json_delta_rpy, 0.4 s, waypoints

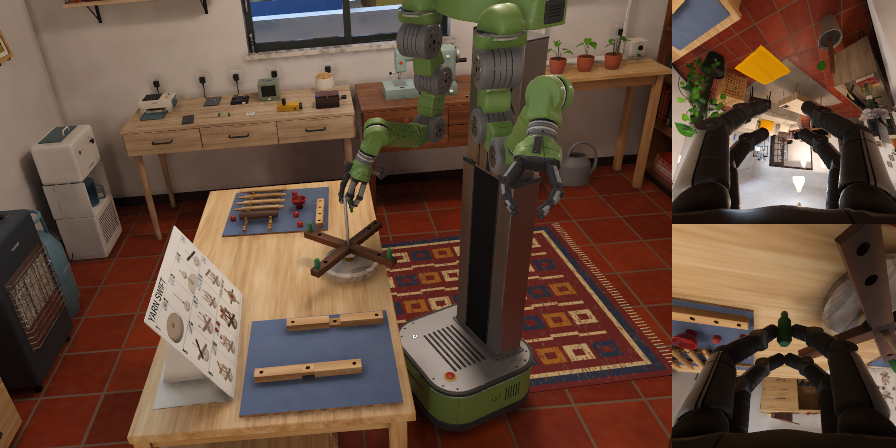R 409 -112 144, 43 -10 -90, 19 98 -1, 11, tips 19 -13 147, 18 14 147, -18 7 144, -18 -6 144. L 356 672 462, 54 47 -70, -66 76 0, 37, tips 19 27 146, 18 -26 146, -18 -26 146, -18 26 147. Base. Camera 1081 1455 1032, -32 -81 -50, -91 41 -7

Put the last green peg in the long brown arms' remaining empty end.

{"right": {"position": {"x": -41.4, "y": 75.6, "z": 36.2}, "rotation": {"roll": 0.0, "pitch": 0.4, "yaw": 17.1}, "grip": 0.00, "thumb": {"thumb_x": 0.0, "thumb_y": 7.3, "thumb_z": -2.8}, "index": {"index_x": 0.0, "index_y": -11.1, "index_z": -4.0}, "middle": {"middle_x": 0.0, "middle_y": -3.1, "middle_z": -1.3}, "ring": {"ring_x": 0.0, "ring_y": 3.1, "ring_z": -1.3}}, "left": {"position": {"x": 0.7, "y": 0.3, "z": 0.6}, "thumb": {"thumb_x": 0.0, "thumb_y": -1.6, "thumb_z": -0.1}, "index": {"index_x": 0.0, "index_y": 0.8, "index_z": -0.1}, "middle": {"middle_x": 0.0, "middle_y": 0.7, "middle_z": -0.1}, "ring": {"ring_x": 0.0, "ring_y": 0.0, "ring_z": -0.1}}, "base": {"forward": 0.4, "left": 0.4, "turn_left": 0.0}}
